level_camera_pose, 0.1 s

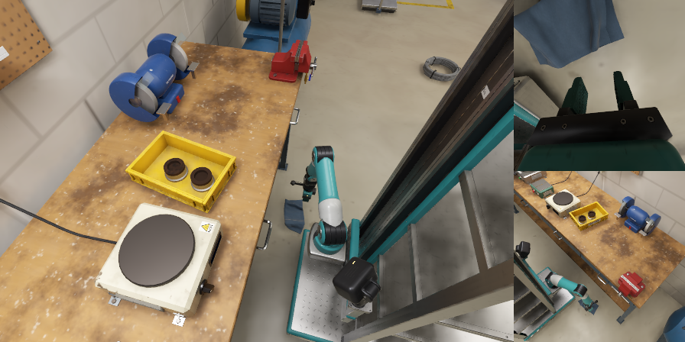R 303 1484 903, 0 100 0, 24 0 97, 44. Camera 1644, -1 80 60, 100 1 0
R576871476500600500524500597044

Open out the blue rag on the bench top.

R572876476500600500524500597044
